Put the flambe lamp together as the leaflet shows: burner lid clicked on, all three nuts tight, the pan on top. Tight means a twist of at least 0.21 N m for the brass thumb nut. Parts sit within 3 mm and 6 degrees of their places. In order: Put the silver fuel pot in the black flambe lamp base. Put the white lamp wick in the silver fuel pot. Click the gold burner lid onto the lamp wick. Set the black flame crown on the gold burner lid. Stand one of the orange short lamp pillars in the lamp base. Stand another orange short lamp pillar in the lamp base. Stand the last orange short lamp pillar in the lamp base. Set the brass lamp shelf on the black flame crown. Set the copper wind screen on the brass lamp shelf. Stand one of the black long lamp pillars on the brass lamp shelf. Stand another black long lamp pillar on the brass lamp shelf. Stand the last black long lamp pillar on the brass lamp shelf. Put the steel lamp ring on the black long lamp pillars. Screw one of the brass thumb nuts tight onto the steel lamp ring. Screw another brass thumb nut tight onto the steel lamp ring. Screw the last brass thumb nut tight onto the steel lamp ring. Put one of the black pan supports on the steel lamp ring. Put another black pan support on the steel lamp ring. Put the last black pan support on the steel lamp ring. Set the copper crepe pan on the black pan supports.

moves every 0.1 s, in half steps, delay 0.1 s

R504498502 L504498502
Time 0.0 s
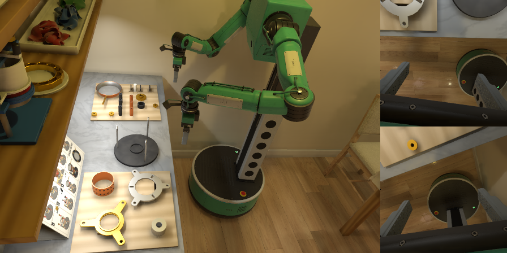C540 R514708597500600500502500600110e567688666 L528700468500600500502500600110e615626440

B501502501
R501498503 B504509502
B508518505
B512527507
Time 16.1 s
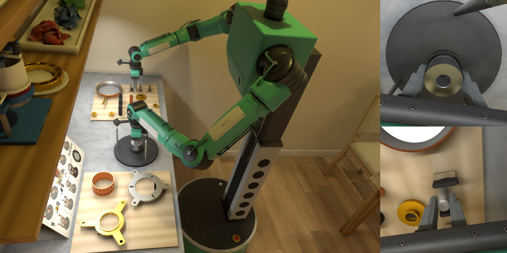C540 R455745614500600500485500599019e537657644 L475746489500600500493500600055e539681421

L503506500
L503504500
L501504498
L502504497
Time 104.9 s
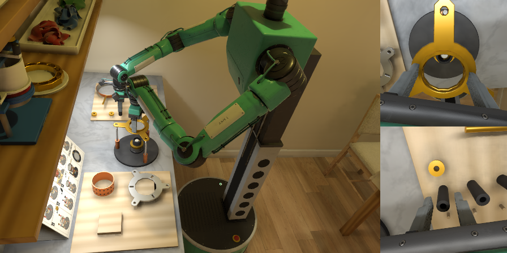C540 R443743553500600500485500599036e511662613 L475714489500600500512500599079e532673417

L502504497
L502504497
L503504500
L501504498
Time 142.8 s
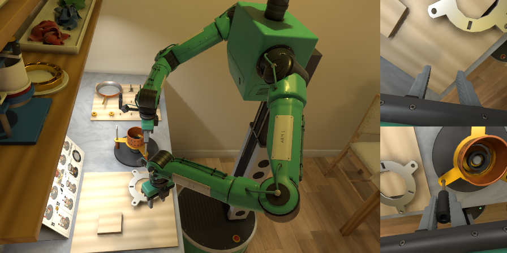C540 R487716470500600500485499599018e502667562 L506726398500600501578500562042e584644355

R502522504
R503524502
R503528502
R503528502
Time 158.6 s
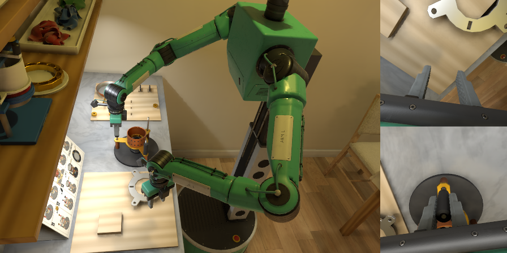C540 R452729488500600500485500599020e498662569 L506726398500600501578500562042e584644355

R503518502
R502514501
R502508501
hold
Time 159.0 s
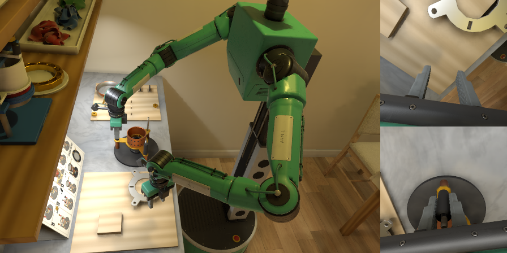C540 R452733488499600500485500599020e499664568 L506726398500600501578500562042e584644355

hold
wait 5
R502498501500500500517
hold
hold
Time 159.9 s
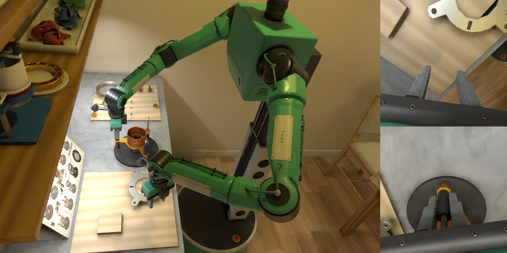C540 R452733488500600500485500599036e499664568 L506726398500600501578500562042e584644355

hold
R503494502
R503488502
R502476504
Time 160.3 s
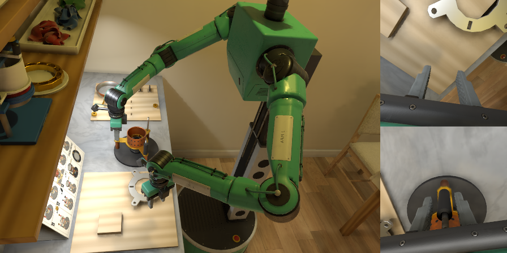C540 R452732488499600500485500599037e499663568 L506726398500600501578500562042e584644355

R502464504
R500450503
R499438504e482474507
R501426508
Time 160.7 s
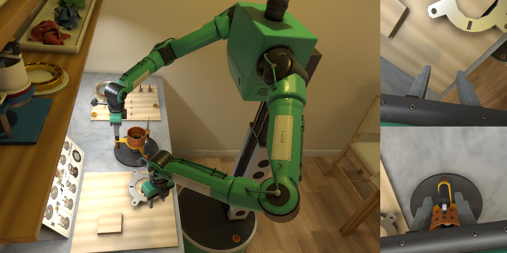C540 R452722488499600500485500599037e496660571 L506726398500600501578500562042e584644355

R501416516
R498430536
R492462564
R490488584
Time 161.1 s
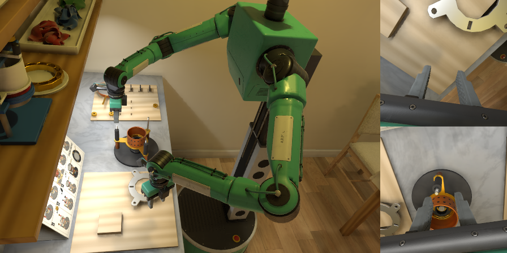C540 R451708498499600500485500599037e494655579 L506726398500600501578500562042e584644355

R491498593e506492572
R491500593
R491500590
R491500590
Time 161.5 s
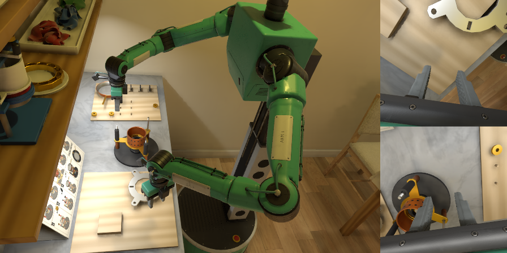C540 R448709515499600500485500599037e497654596 L506726398500600501578500562042e584644355

R489500592
R489500592
R489500592e520484560
R489502592
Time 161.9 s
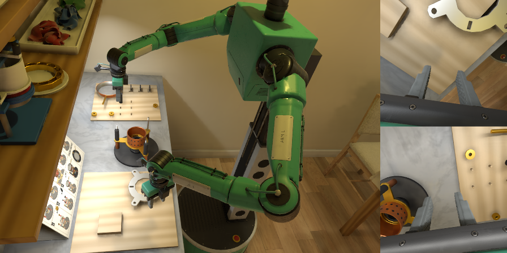C540 R445709538499600500485500599037e502652610 L506726398500600501578500562042e584644355

R492502591
R493506590
R489508589
R487514588
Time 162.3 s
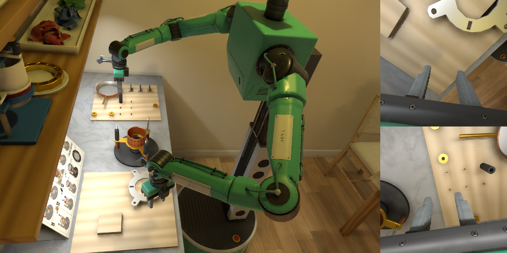C540 R443711557499600500485500599037e508649623 L506726398500600501578500562042e584644355

R489520586
R490526584e521490533
R491532583
R492544574
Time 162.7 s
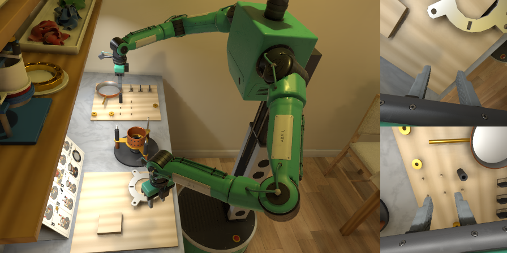C540 R440716573500600500485500599037e513647631 L506726398500600500578500562042e584644355

R494560555
R497568535
R498568513
R499558502
